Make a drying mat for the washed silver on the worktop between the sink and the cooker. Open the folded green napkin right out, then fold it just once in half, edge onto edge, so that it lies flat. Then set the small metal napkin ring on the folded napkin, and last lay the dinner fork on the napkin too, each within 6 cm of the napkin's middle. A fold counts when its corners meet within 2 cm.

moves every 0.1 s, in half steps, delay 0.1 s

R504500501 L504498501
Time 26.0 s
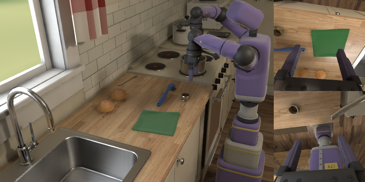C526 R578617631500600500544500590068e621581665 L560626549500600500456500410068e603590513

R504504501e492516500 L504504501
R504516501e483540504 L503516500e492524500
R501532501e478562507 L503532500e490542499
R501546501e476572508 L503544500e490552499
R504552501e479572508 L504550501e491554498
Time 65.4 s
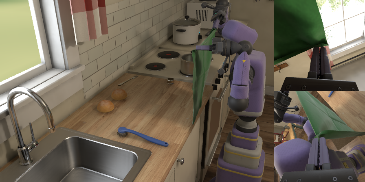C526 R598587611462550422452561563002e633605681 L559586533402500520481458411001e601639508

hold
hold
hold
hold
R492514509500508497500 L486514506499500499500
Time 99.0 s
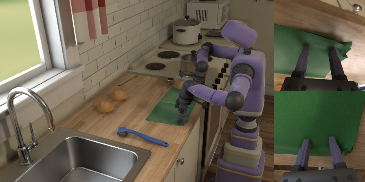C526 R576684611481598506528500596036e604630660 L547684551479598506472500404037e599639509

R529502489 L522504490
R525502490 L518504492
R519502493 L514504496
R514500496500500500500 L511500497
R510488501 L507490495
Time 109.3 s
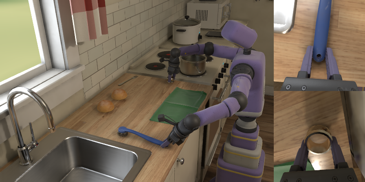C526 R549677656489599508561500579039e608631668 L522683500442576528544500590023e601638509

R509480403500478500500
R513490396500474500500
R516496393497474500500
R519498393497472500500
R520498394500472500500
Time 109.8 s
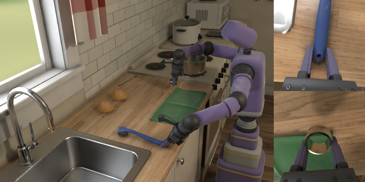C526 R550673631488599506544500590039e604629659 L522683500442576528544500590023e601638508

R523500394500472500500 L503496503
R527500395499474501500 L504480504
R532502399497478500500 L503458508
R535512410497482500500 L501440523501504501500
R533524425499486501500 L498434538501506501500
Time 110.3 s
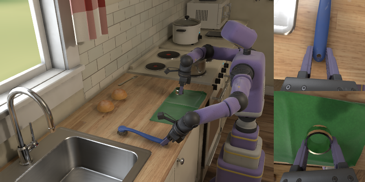C526 R556674602487599503521499598039e600629643 L521679500443577528544500590023e602637508

R523530451 L492442563501510501500
R513530477 L489456584501516501500
R507522493499500499500 L488472594501518501500
R504514498 L487482596501518501500
L488488591501516501500
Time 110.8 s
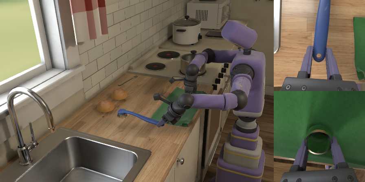C526 R561681589486599502515500599039e599632636 L518666518446577534554500584023e600636509

R504500501500500500523 L490492585501512501500
L493494574501510501500
L495496560501508501500
L497498545501506501500
L499498534500506500500
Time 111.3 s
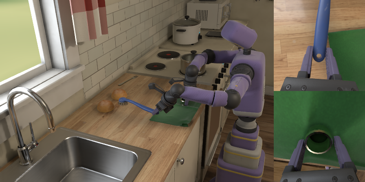C526 R561682589487599502515500599062e599633635 L515665540450577541563500577023e594637512

L501496520
L503496506501500501500
L504498501
hold
hold
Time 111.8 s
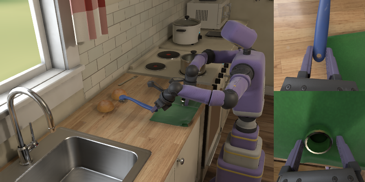C526 R561682589487599502514500599062e599633635 L514665544451577542565500576023e593637513

hold
hold
R504498504
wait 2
R504500501
hold
R504486501499500501503
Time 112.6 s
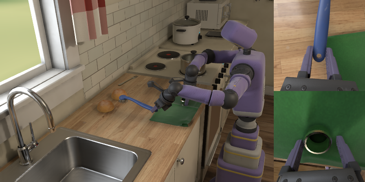C526 R561682590487599502515500599062e599633636 L514665544451577542565500576023e593637513

R504464501
R502448515501500501504
R499442540501500501500
R496448567500502503500
R493464588502502504500
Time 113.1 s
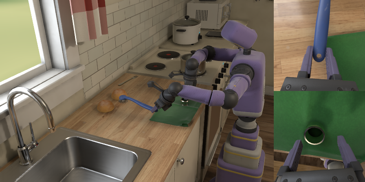C526 R560671595485599502515500599066e600626643 L514665544451577542565500576023e593637513

R491474602502502504500 L508496512499502501500
R491480605502502504500 L516498530499506501500
R493480604502502504500 L524498551501508501500
R494480605502502504500 L528498571501510501500
R494482605502502504500 L530498586500512500500
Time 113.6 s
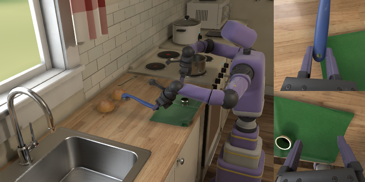C526 R557664620482598503516500599066e605624659 L517665550452577543567500574023e593637512

R493484607502502504500 L530500595500512500500
R494486605502502504500 L526500599503510500500
R497488599502502504500 L524500599503508500500
R498490589e511504518 L521500599e454502536
R500494575501500501500e515504519 L518500600
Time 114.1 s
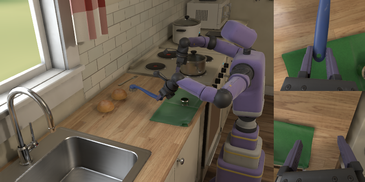C526 R555660651478597504517500598066e615625675 L524666579457577547574500567023e584638519

R502496561502500504500 L512500597
R504498547 L508504599501498501500
R503500530 L501504600501492501500e443512578
L494504599501490501500e448512585
L488506597501488501500
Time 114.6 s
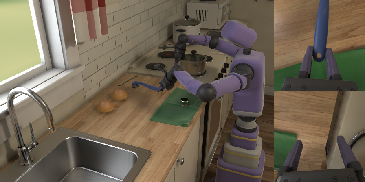C526 R554659664476597504517500598066e618625679 L525667606455577546571500570023e570639537

L485506597500488503500
L481510596499488501500
R504498501 L477514595500490500500
L472516588500492500500
L470522578501494501500
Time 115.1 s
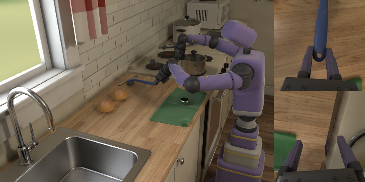C526 R554659664476597504518500598066e618625679 L519670630451577541564500577023e563640558

L471524565501496501500
L474524552
L478520539499498501500
L483516528
L492510515500498500500
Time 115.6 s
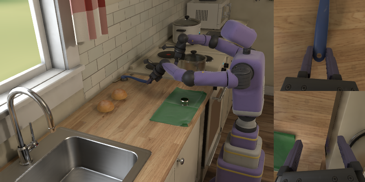C526 R554659664476597504518500598066e618625679 L511676648449577539561500579023e565642581

L499504501
hold
hold
L505498494
hold
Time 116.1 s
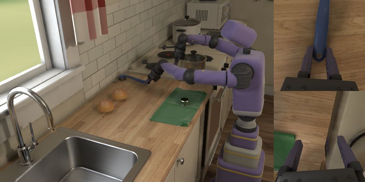C526 R554659664476597504518500598066e618625679 L509678651449577539561500579023e567642586

hold
R503498494 L507498493
L507498490
hold
R503500497
L507498495
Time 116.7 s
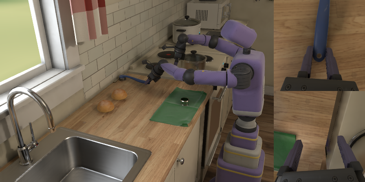C526 R554659663476597504518500598066e618625679 L509678650449577539561500579023e567642585

hold
L508498491500498500500
L512500481500492500500
L513500474500486500500
L509500475500482500500
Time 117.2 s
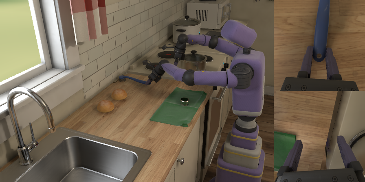C526 R554659663476597504518500598066e618625679 L510678647447577536556500583023e565642581

L502500483500484500500
L497500492500492500500
L497500497
L499498499
L501498499
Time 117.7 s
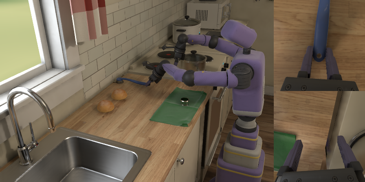C526 R554659663476597504518500598066e618625679 L509678645444577532549500587023e566642582

hold
L503498497
hold
hold
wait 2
L506498500
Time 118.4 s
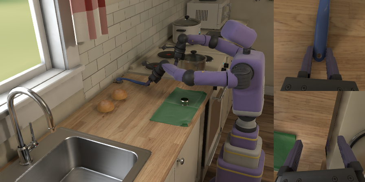C526 R554659663476597504518500598066e618625679 L509678645444577532549500587023e566642582

hold
hold
hold
L503498497
L500498497
L498498496
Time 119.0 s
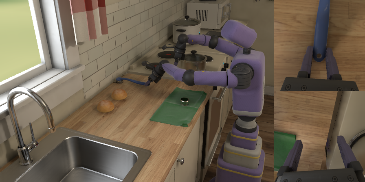C526 R554659663476597504518500598066e618625679 L508678646444577532550500587023e566642583

L497498492
L495500490
L495500488
L494500486
L494500486
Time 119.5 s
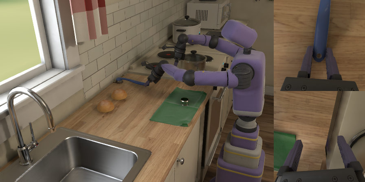C526 R554659663476597504518500598066e617625679 L507678644445577533551500586023e566642581

L495500488
L497500489
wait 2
L500498494
hold
L500500494
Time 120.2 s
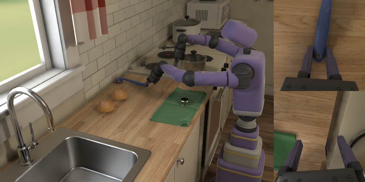C526 R554659663476597504518500598066e618625679 L506678642445577533551500586023e565642580

L498500490
L498500487
L498498487
L498498487
L499500489500496500500
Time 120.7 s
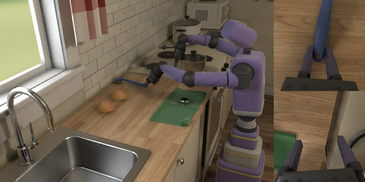C526 R554659663476597504518500598066e618625679 L505678640445577532551500586023e565642579

L498500490
hold
hold
hold
L507500501
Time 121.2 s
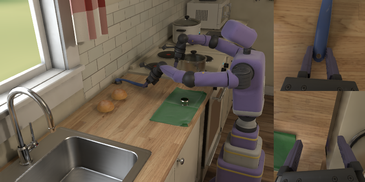C526 R554659663476597504518500598066e618625679 L505678640445577532551500586023e565642578

L513500504
L513498501
L512498495
L507498495
L499498499
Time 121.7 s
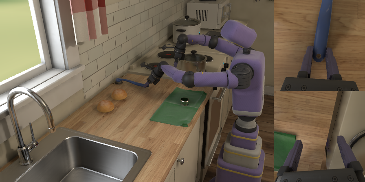C526 R554659663476597504518500598066e618625679 L506678640444577531549500587023e565642578

L497498500
L499498499
L497498494
L495498490
L495498488
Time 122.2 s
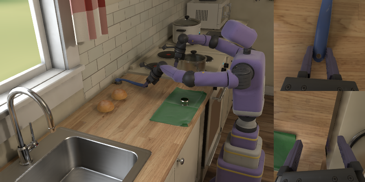C526 R554659663476597504518500598066e618625679 L505678640445577532550500586023e565642579

L495500485
L493500483
L493500483
L493500483
L495500485
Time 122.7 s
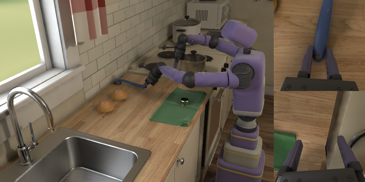C526 R554659663476597504518500598066e618625679 L503678637445577533551500586023e564642576

L497498489
hold
hold
hold
L495500488500500503500
L489500479500506503500
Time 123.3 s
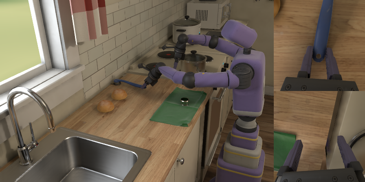C526 R554659663476597504518500598066e618625679 L503678636445577533551500586023e564643575

L487500475500508500500
L487500475500508500500
L486500474500510500500
L486498471499512501500
L484498472499512501500
